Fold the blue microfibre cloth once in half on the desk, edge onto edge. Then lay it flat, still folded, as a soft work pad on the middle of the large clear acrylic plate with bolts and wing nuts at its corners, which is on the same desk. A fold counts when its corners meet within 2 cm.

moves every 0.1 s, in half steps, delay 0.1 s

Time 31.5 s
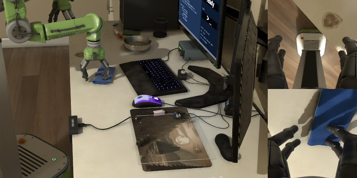C530 R455709643500600499599500513060t518462647i518538647m482538646r482462647e383643617 L409678713500600499581499442126t518574647i518426647m482426647r482574647e341636688

R497482498
hold
R498494499
hold
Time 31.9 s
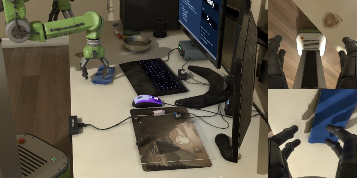C530 R455707643500600499599500513060t518462647i518538647m482538646r482462647e383643617 L409678713500600499581499442126t518574647i518426647m482426647r482574647e341636688

hold
R509494497500510500500t500498500i500503500m500503500r500497500
R521488495500520500500t500492500i500508500m500508500r500491500
R526484494500524500500t500487500i500513500m500513500r500486500
R526484494500524500500t500484500i500517500m500517500r500483500
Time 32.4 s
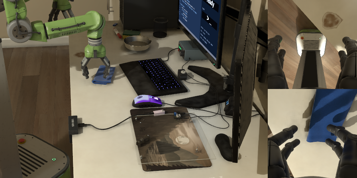C530 R458705642500600499600500504070t518457647i518543647m482543646r482457647e386643619 L409678713500600499581499442126t518574647i518426647m482426647r482574647e341636688

R524484492500524500500t500485500i500516500m500516500r500484500
R523486491500522500500
R513492495498514499500
R504496498
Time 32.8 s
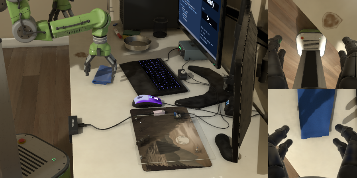C530 R463702641499600499599501488104t518440647i518560647m482560647r482440647e390644620 L409678713500600499581499442126t518574647i518426647m482426647r482574647e341636688

hold
hold
R498514506
R498530511
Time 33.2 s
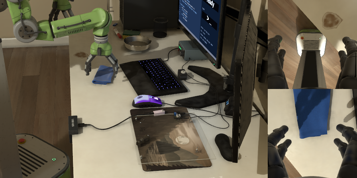C530 R464702641500600498599500487105t518439647i518561647m482561647r482439647e390644620 L409678713500600499581499442126t518574647i518426647m482426647r482574647e341636688

R496536509
R497530505
R499520502
R501512498
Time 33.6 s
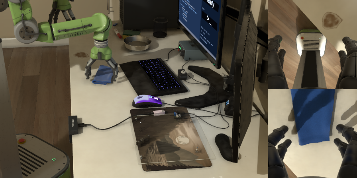C530 R463709643500600498599500488105t518439647i518561647m482561647r482439647e390645620 L409678713500600499581499442126t518574647i518426647m482426647r482574647e341636688

R499506497
hold
hold
hold
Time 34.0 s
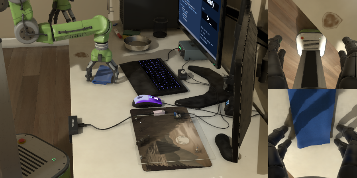C530 R464711643500600498599500488105t518439647i518561647m482561647r482439647e390645620 L409678713500600499581499442126t518574647i518426647m482426647r482574647e341636688

R497500501
R497502501
hold
hold
hold
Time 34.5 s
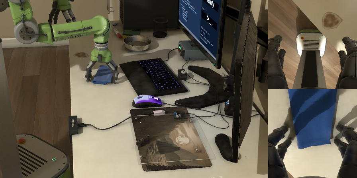C530 R463711643500600498599500488105t518439647i518561647m482561647r482439647e390645620 L409678713500600499581499442126t518574647i518426647m482426647r482574647e341636688

Rt500506500i500495500m500494500r500504500
R497498498t500512500i500490500m500489500r500510500
R494498498i500489500m500488500r500511500
R494500498t500507499i500489500m500490500r500511500
R494498498t500504499i500496500m500495500r500504500
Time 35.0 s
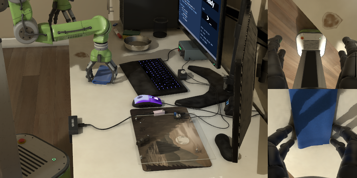C530 R463711643500600498599500488082t518451647i518550647m482549647r482450647e390645620 L409678713500600499581499442126t518574647i518426647m482426647r482574647e341636688

R494498498t500503500i500496500m500496500r500504500
R494498501t500495500i500497500m500496500
R494500501t500500501i500490500m500490500r500510500
Rt500503500i500488499m500488499r500512499
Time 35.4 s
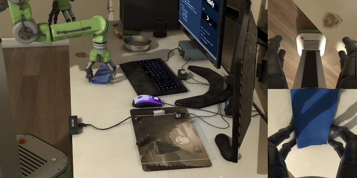C530 R462711643500600498599500488078t518450647i518544647m482543647r482455647e389645620 L409678713500600499581499442126t518574647i518426647m482426647r482574647e341636688

Rt500506500i500489499m500489499r500511499
Rt500502499i500505500m500507500r500495500
hold
hold
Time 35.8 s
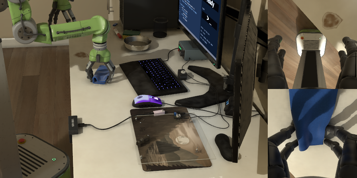C530 R462711643500600498599500488070t518455646i518541647m482541646r482458647e389645620 L409678713500600499581499442126t518574647i518426647m482426647r482574647e341636688

Ri500505500r500497500
Ri500502500m500501500
Rt500497500i500504500m500504500r500496500 L492498502
R498498499t500491500i500509500m500509500r500491500 L473498511
R498494499i500510500r500490500 L458498520
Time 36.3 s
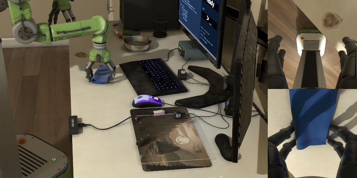C530 R462711643500600498599500488077t518453646i518546647m482547646r482453647e389645620 L408678714500600499581499442126t518574647i518426647m482426647r482574647e340636688

R498488499r500494500 L453500524
R497480501i500502500 L454498525
R495470504 L452500525
R496460507 L452500525
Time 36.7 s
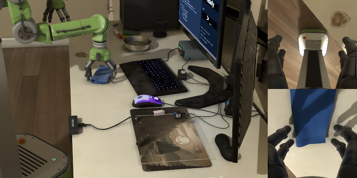C530 R462708643500600498599500488093t518446646i518555647m482553646r482446647e389644619 L399677719501600499581499442126t518574647i518426647m482426647r482574647e333637687

R494456515501500496500 L451500522
R493456522500500493500 L452498521
R492454523498500492500 L453498524
R492454523498500492500 L454500525
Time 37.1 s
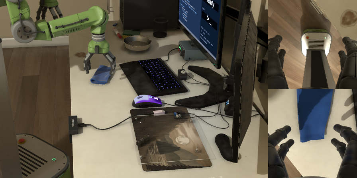C530 R461699646504600498599496488093t518446646i518554647m482554646r482446647e388643618 L389677723501600499581499442126t518574647i518426647m482426647r482574647e327636685

R492454523500500493500 L454498525
R490456522500500493500 L454498525e480488487
R492454523498500492500 L453498526
R493454524498500492500 L454498529
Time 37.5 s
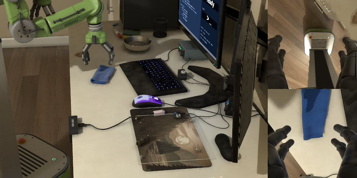C530 R459690651509600498599490488093t518446646i518554647m482554646r482446647e387641615 L380677729501600499581499442126t518574647i518426647m482426647r482574647e324634682

R493456524500500493500 L455500527
R495460521500500493500 L462500525
R497476512 L477502513
R499492504
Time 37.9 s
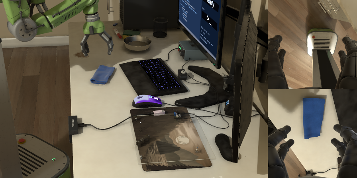C530 R459681656515599497598484488093t518446646i518554647m482554646r482446647e389640614 L371677734501600499581499442126t518574647i518426647m482426647r482574647e322634681

hold
L501498498
hold
hold
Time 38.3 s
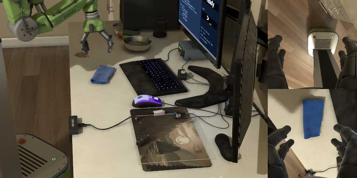C530 R459681656515599497598485488093t518446646i518554647m482554646r482446647e389640614 L371677734500600499581499442126t518574647i518426647m482426647r482574647e322634681

L498498499
R500500500
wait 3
R499506497 L498504499
R498518499e498518499 L498518499e500518500
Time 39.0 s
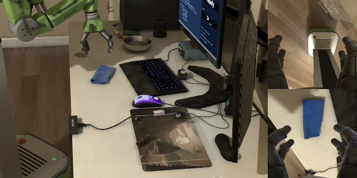C530 R459682656515599497598485488093t518446646i518554647m482554646r482446647e389640614 L371677734500600499581499442126t518574647i518426647m482426647r482574647e322634681

R498536499e498534499 L498536499e500536500
R500548500e498546499 L498550499e498548499
R500550500e498546499 L500550500e498548499
R500548500e498548499 L501550498e498548499
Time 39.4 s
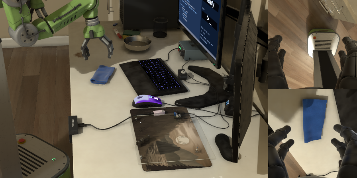C530 R459691656515599497598485488093t518446646i518554647m482554646r482446647e389649614 L371687734500600499581499442126t518574647i518426647m482426647r482574647e322642681

R498546499e498548499 L499546497e500546500
R498544499e498548499 L498546499e498546499
R498538499e500546500 L498538499e500544500
R500524500e502536501 L498524499e502534501
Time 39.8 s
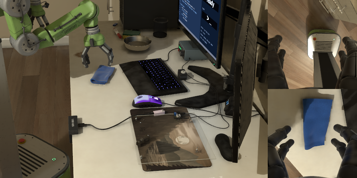C530 R459700656515599497598485488093t518446646i518554647m482554646r482446647e389658614 L371696734500600499581499442126t518574647i518426647m482426647r482574647e322652681

hold
hold
hold
hold
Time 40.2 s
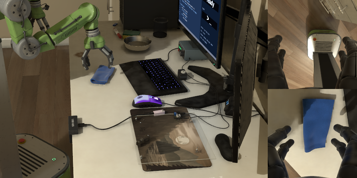C530 R459701656515599497598485488093t518446646i518554647m482554646r482446647e389660614 L371697734500600499581499442126t518574647i518426647m482426647r482574647e322654681

hold
L500502500
R498498499e500506500 L500508500e500508500
Re503514502 L498516499e500516500
Re504524505 L498526499e500528500
Re507526507 L498532499e500532500
